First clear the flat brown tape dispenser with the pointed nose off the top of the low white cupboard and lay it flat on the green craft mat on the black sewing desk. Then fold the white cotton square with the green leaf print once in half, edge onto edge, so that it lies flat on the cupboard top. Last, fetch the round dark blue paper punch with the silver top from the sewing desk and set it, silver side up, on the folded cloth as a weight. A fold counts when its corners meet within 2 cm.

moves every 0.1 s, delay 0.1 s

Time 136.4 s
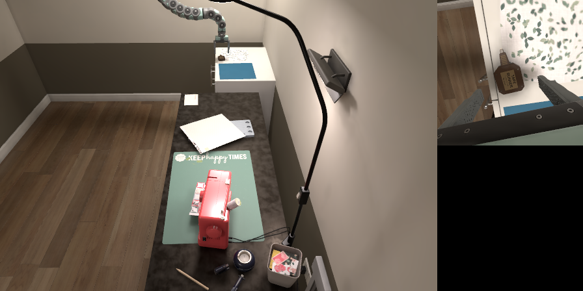C541 R506776885500600500599500511110e452691883

R499525505500499500500
R499524502
R499523501500499499500
R500519500
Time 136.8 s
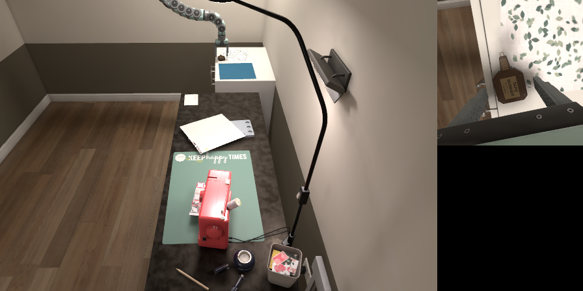C541 R506786887499600500599501513088e454693888

R500511499
hold
hold
R500500500500500500460
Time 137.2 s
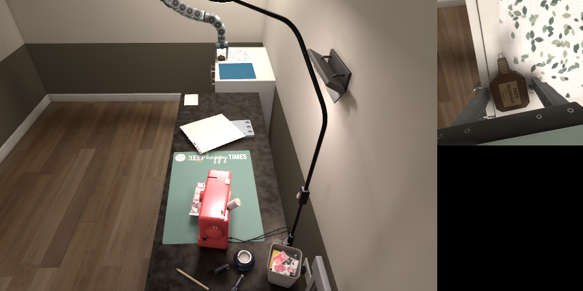C541 R506791887500600500599500513086e455695890

R500500501500500500460
R500500500500500500460
hold
hold
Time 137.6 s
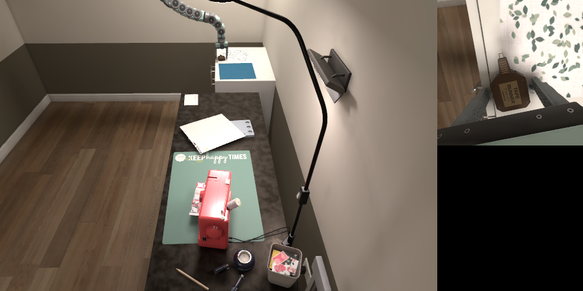C541 R505791887500600500599500513086e455695890

R500500500500500500460
R500500500500500500460
R500500500500500500460
R500498500500500500490
